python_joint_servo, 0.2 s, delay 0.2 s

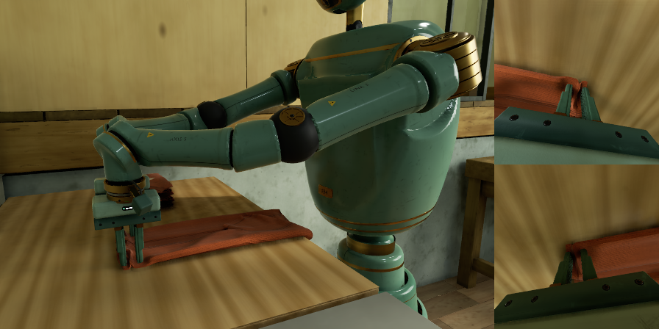R joints 77 5 -66 44 95 -102 -23, 627 -76 817, 1 9 -100, -100 0 -1, 17. L joints 76 -2 -55 37 86 -106 -25, 627 58 817, -1 -8 -100, 100 -1 -1, 17. Torso joints 279. Base. Camera 663 705 1111, -38 -90 -19, -92 39 -1
right.servo_j([1.352, 0.083, -1.156, 0.774, 1.653, -1.778, -0.403])
right.gripper.move(0.017)
left.servo_j([1.323, -0.036, -0.963, 0.644, 1.493, -1.855, -0.440])
left.gripper.move(0.017)
torso.move(0.279)
base.move(0.000, 0.000, 0.000)

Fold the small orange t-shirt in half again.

right.servo_j([1.348, 0.086, -1.159, 0.783, 1.655, -1.786, -0.392])
right.gripper.move(0.011)
left.servo_j([1.304, -0.017, -0.963, 0.689, 1.496, -1.862, -0.421])
left.gripper.move(0.012)
